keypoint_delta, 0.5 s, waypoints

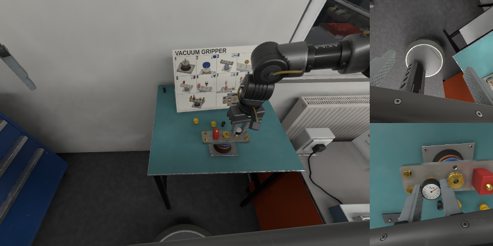R 208 506 374, 0 100 0, -98 0 -19, 28. L -368 208 234, 0 100 0, 74 0 67, 110. Base. Camera 629, 0 78 63, 100 0 0

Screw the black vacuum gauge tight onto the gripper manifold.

R500500500514500503485500496 L500500500 B500500500
